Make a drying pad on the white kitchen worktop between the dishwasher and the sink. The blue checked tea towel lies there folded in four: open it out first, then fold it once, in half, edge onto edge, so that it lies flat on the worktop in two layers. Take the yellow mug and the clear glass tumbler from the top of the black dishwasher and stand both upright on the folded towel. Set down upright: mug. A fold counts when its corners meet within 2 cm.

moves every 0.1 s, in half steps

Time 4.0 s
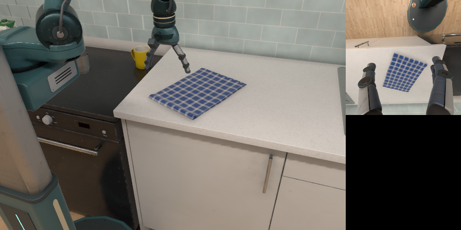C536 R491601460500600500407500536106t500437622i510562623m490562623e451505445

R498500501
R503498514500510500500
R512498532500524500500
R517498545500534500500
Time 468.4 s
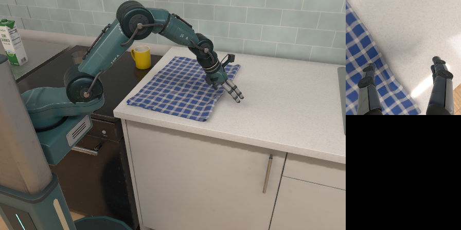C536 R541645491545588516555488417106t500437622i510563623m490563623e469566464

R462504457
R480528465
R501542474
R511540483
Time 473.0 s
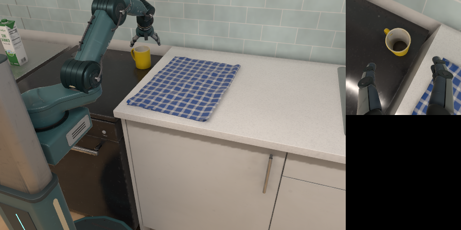C536 R461635591489583555598500520106t500437622i510563623m490563623e445572507

R464524550503486501500
R481528533
R492518514502498499500
R501506502
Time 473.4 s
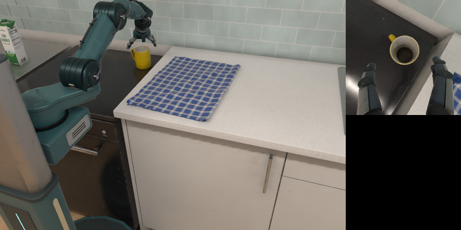C536 R457640597486582555597500524106t500437622i510563623m490563623e443579514

hold
hold
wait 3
R500498496
hold
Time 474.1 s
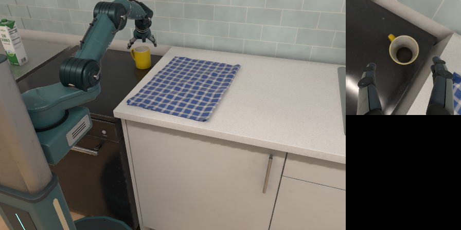C536 R457640597486582555597500524106t500437622i510563623m490563623e443579514

hold
hold
R499520513
R496542527
R493554537
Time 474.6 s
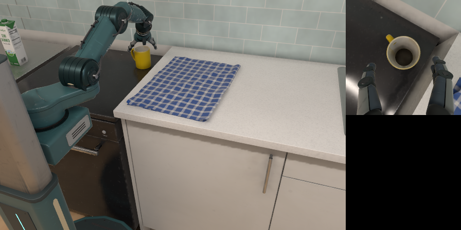C536 R457646601486582555597500524106t500437622i510563623m490563623e443583517

R493554537
R494544528
R495530519
R497514510
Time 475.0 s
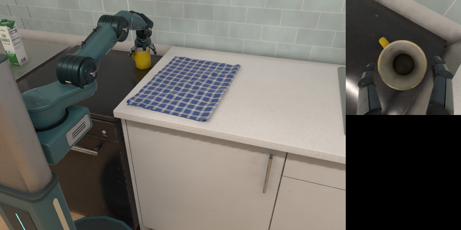C536 R456654607486582555597500524106t500437622i510563623m490563623e442593524

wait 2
R500498496
Rt500504500i500496500m500495500
Rt500505500i500495500
Rt500504500i500495500m500495500
Rt500504500i500496500m500496500
Rt500504500i500495500m500495500
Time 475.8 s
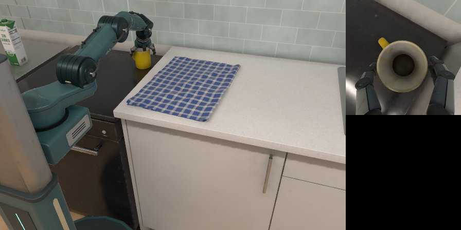C536 R456655607486582555597500524096t500444623i510555623m490554623e442594524

Ri500496500m500496500
Rt500503500i500496500m500496500
Rt500503500i500496500m500496500
Ri500496500m500496500
Rt500503500i500496500m500496500
Rt500503500i500496500m500496500
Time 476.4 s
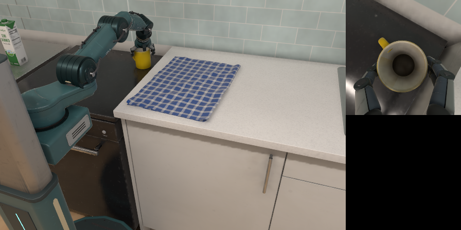C536 R456655607486582555597500524086t500448623i510549623m490548623e442594524

Rt500503500i500496500m500496500
Rt500503500i500496500m500496500
Rt500503500i500496500m500495500
Rt500503500i500496500m500495500
Rt500504500i500495500m500495500
Rt500499500m500500499
Rt500504500i500497500m500497500
Rt500516500i500490500m500489500
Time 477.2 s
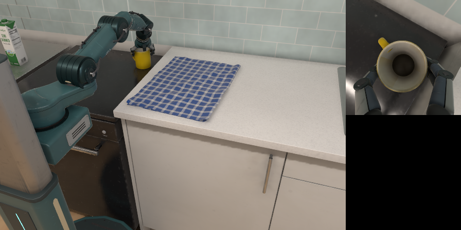C536 R456655607486582555597500524073t500454623i510541623m490541623e442594524

Rt500527498i500482499m500481499
Rt500529497i500479498m500479498
Rt500530496i500477497m500477497
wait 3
R499472498
R499444498
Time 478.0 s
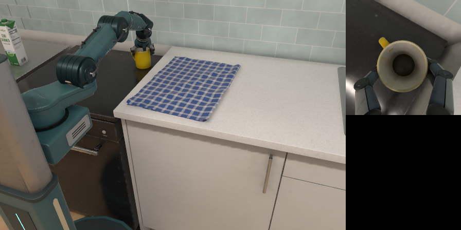C536 R456654608486582555597500524071t500455622i510541623m490540623e442593524

R500418496e499476492
R502404493498502501500e496476495
R509400486
R519408478501506502500
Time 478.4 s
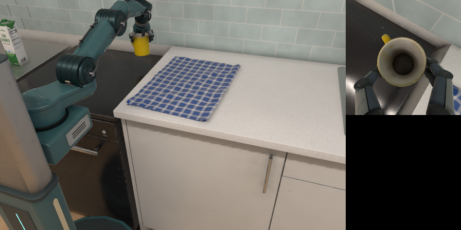C536 R457635607487583555597500523069t500456622i510541623m490537623e441586522

R544436458501512502500i500476497m500481498
R566466438500516500500
R575486428500518500500
R575496428500518500500
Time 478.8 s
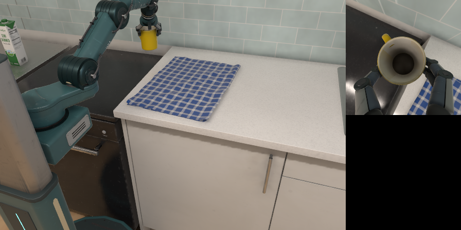C536 R467626598492583556599500514069t500456622i510541623m490537623e446577513

R575502428500518500500
R576502430500518500500
R575500428500520500500
R575500428500520500500
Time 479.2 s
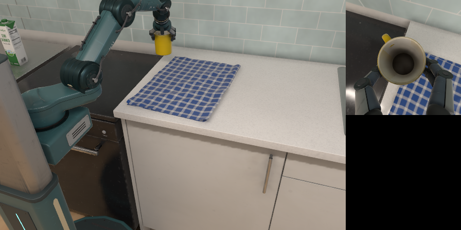C536 R486627581500582557600500499069t500456622i510541623m490537623e452572502

R576500430500518500500
R574502431500518500500
R572506432500520500500
R567514436500518500500
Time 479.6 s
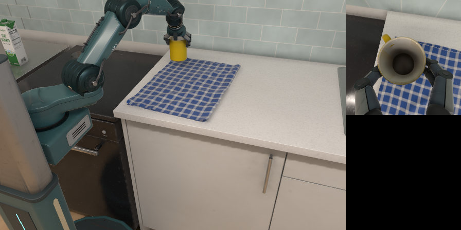C536 R500628569507582556599501486069t500456622i510541623m490537623e458570494

R553524449500514500500
R536534465500510500500
R517536483
R503530492
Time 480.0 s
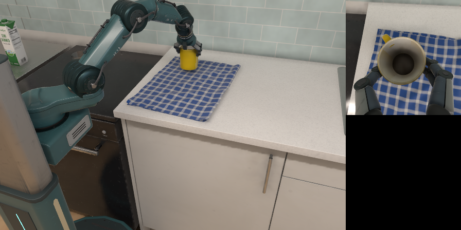C536 R511635559512583555597501477069t500456622i510541623m490537623e463573490

R495516498
hold
hold
hold
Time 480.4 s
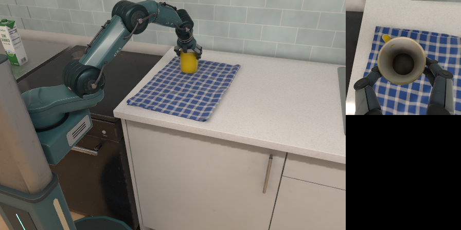C536 R511638559512583555597501477069t500456622i510541623m490537623e463573491

hold
hold
hold
R496496500
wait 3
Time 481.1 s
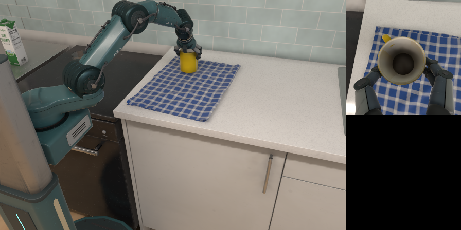C536 R511638559512583555597501477069t500456622i510541623m490537623e463573491

hold
R497500499e503506497
R497504499e505508496
R499504496
R497504497
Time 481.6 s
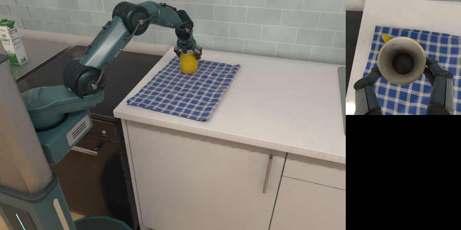C536 R511639559512583555597501477069t500456622i510541623m490537623e463574490

R497504499
R497506499
R497508499
R497496499
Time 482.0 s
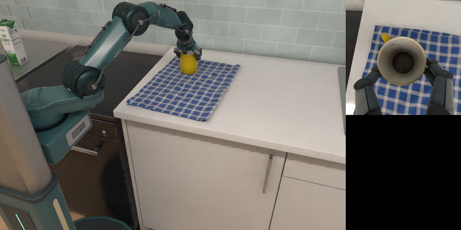C536 R511639559513582555597500477068t500456622i510541623m490537623e464574490

hold
hold
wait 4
R497500499t500515500i500488500m500491500
Rt500501500i500500501m500500501
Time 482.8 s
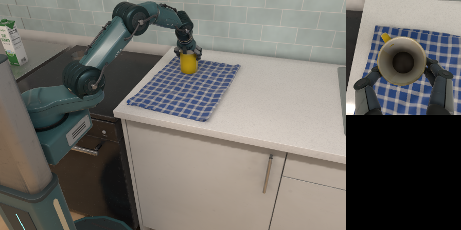C536 R511639559512582555597501477069t500456622i510541623m490538623e464574490

Rt500498500i500501500m500501500
Rt500497500i500502500m500502500
Rt500497500i500503500m500503500
Rt500494500i500507500m500510500
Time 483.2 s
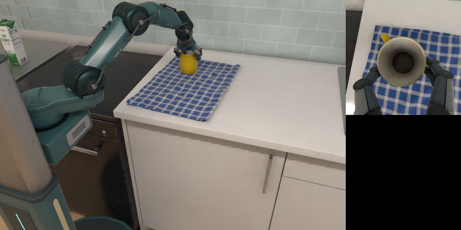C536 R511639559512583555597501477076t500452622i510545624m490541623e464574490

Rt500487500i500515500m500517500
Rt500488500i500514500m500519500
Rt500492501i500511500
Rt500495500i500506500m500507500
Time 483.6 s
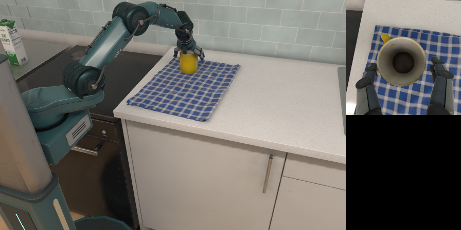C536 R511639559512583555597501477106t500439623i510561624m490561623e464574490

Ri500503500
Rm500501500
hold
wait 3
R494474483
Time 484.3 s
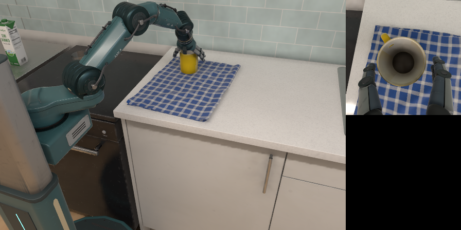C536 R511639559512583555597501477106t500436622i510563623m490563623e464574490

R490450468
R477430457
R463426459498498501500
R436440479494496500500
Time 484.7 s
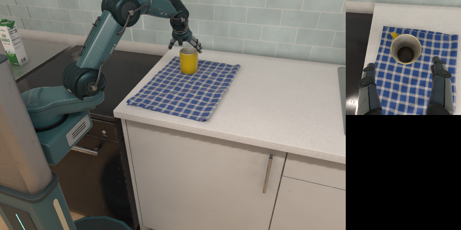C536 R505625551512583555597500478106t500436622i510563623m490563623e458565483

R413460501492494501500
R398482524490492502500
R397498533489492500500
R397506538489492500500
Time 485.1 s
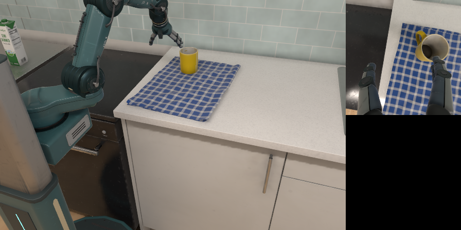C536 R487622555510586550598499482106t500436622i510563623m490563623e447557483

R399506539492492501500
R399506539492492501500
R398506537490492502500
R398506537490492502500
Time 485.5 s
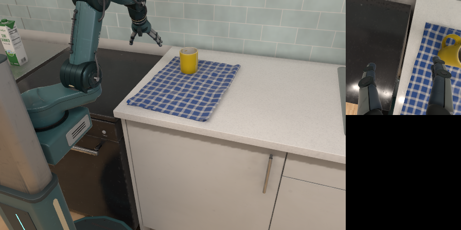C536 R465624563507589545599499488106t500436622i510563623m490563623e437555489

R399506539489492500500
R399506539491492499500e462504536
R398506537492492501500
R400506536492492501500
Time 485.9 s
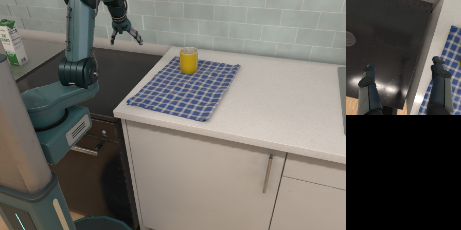C536 R441626573504593538600498495106t500436622i510563623m490563623e428556496

R401506538492492501500
R401506538492494501500
R400506536490494502500
R400506536492492501500
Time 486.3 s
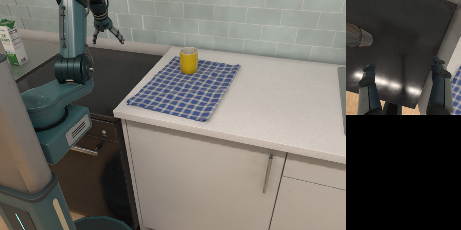C536 R422627580502595532600498499106t500436622i510563623m490563623e418558506

R401506538492492501500
R401506538492492501500
R401506538492492501500
R402508535492492501500
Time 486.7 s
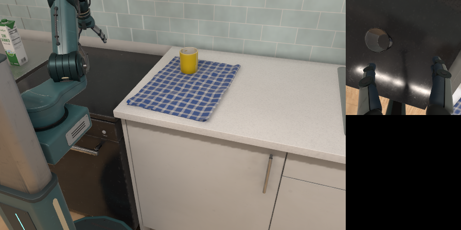C536 R398629590500597525600499506106t500436622i510563623m490563623e406563517

R405512537492492501500
R412516534494494500500
R426522531494494500500
R454530520
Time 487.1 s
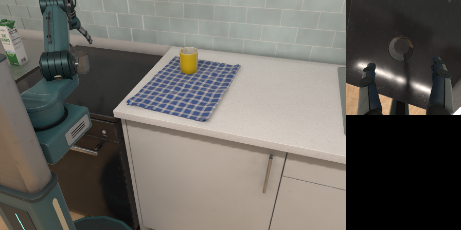C536 R380633597498598519599500511106t500436622i510563623m490563623e393573528

R483536511
R499524503
hold
hold
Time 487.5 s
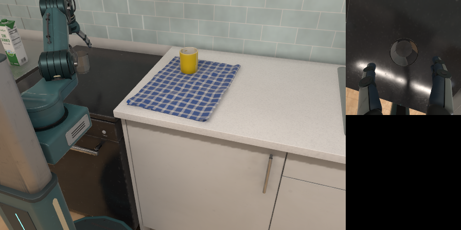C536 R379638598498598519599500510106t500436622i510563623m490563623e392577531

hold
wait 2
R505498496
hold
hold
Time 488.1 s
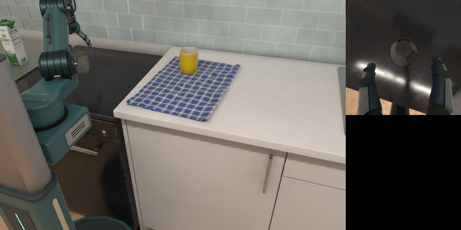C536 R380638598498598519599500510106t500436622i510563623m490563623e392576530

hold
R503524501
R503550507
R504564511
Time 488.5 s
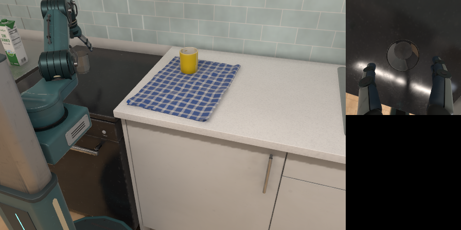C536 R380645600498598519599500511106t500436622i510563623m490563623e392579532

R504564509
R505552507500500500500
R503538503
R503520501
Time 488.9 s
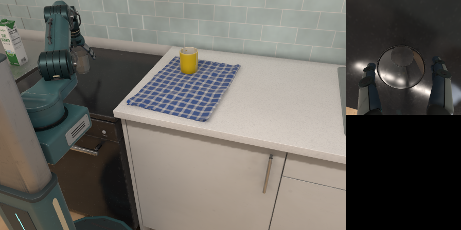C536 R380655602498598519599500511106t500436622i510563623m490563623e391585535

hold
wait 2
Rt500505500i500495500m500495500
hold
hold
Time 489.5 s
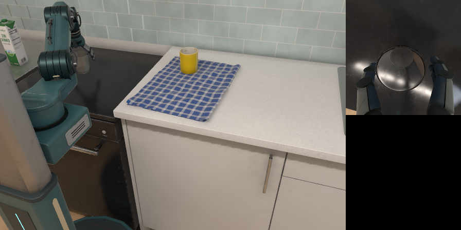C536 R380656602498598519599500511101t500442623i510557624m490557624e391586535

Rt500503499i500497499m500496499
Rt500503500i500497500m500496500
Rt500503500i500496500m500496500
Rt500504500i500496500m500495500
Ri500496500
Rt500503500i500496500m500496500
Rt500503500i500496500m500496500
Rt500503500i500496500m500495500
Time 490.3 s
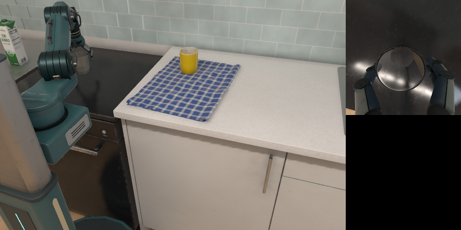C536 R380656602498598519599500511088t500448622i510550624m490550623e391586535

Rt500503500i500496500m500495500
Rt500503500i500496500m500495500
Rt500503500i500496500m500495500
Rt500499500i500496500m500495500
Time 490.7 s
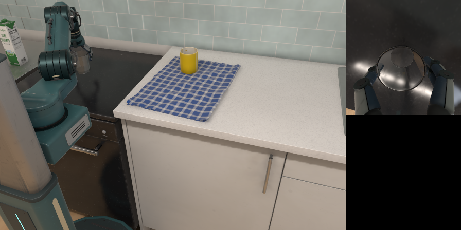C536 R380656602498598519599500511078t500451622i510545623m490543623e391586535

Rt500498500i500496500m500495500
Ri500496500m500495500
Ri500496500m500495500
Ri500496500m500495500
Ri500496500m500501500
Ri500495500m500501500
Ri500500499
Rt500512500i500496500m500494500
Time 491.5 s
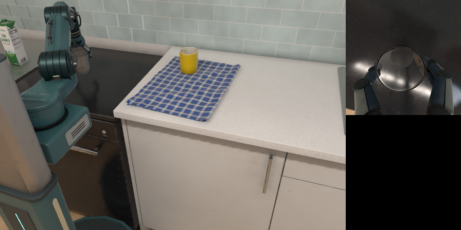C536 R380656602498598519599500511075t500449622i510539623m490539623e391586535

Rt500519500i500491499m500489499
Rt500522499i500486499m500485498
Rt500518500i500484499m500484499
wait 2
R501470497e502500499
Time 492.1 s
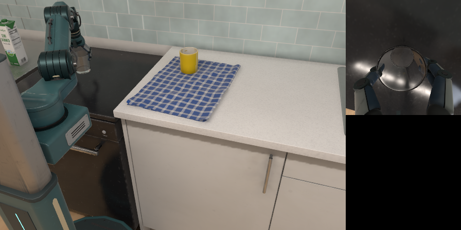C536 R380656602498598519599500511070t500454622i510538623m490538623e391586535

R500442496
R502416495
R503402492
R512400487501502502500
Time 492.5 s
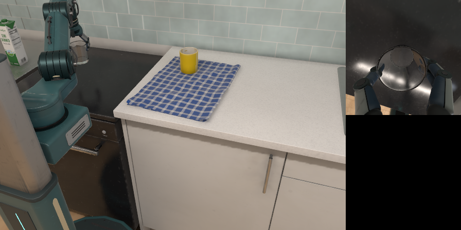C536 R381640602498598519599500511070t500454622i510538623m490538623e392581533

R529408476501506502500
R554436456500514500500
R573468440500518500500
R583488432500520500500
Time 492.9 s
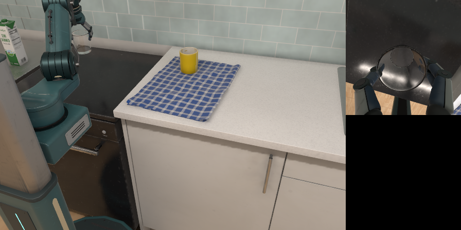C536 R391627594499598520600500502070t500454622i510538623m490538624e399569525

R585496431498520501500
R583500432498520501500
R581500432500520500500e552470446
R583500432500520500500
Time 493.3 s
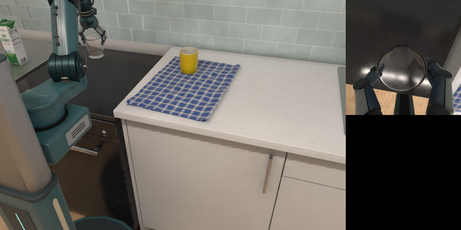C536 R408627580502598520599500487070t500454622i510538623m490538624e410560512

R585498431498520501500
R583498432498520501500
R584500434499520498500
R584500434499520498500
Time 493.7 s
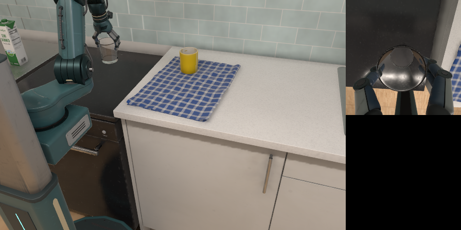C536 R426627566505598519596500472070t500454622i510538623m490538624e419555500

R584498434498520501500
R583498432498520501500
R585500431500520500500
R584500434500518500500
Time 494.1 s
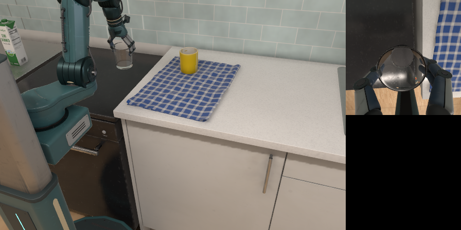C536 R444628552508598518591500458070t500454622i510538623m490538624e426552489

R584500434500520500500
R584500434500520500500
R582498434499520498500
R581498432497520499500
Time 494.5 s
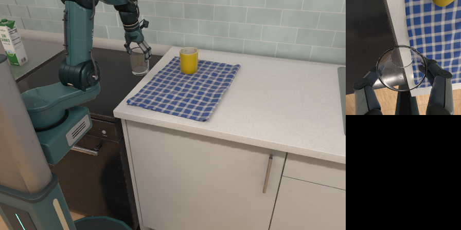C536 R462628538510598517584501446070t500454622i510538623m490538624e431551481

R582500434500520500500
R580504435500520500500
R577510438500518500500e538506477
R560524451500514500500
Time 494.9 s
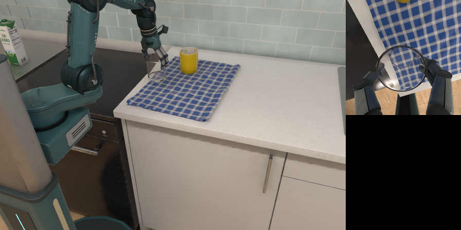C536 R480630525512598515575501434070t500454622i510538623m490538624e438552476

R542534465499510498500
R520536479499506498500
R503530492
R497516499
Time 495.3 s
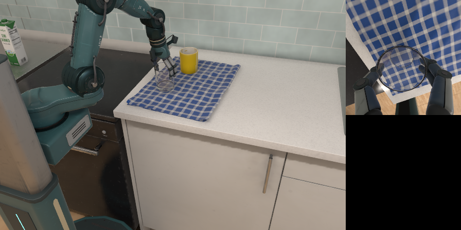C536 R486637520513598514572500431070t500454622i510538623m490538624e443553476

R497504499
hold
hold
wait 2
R496496500
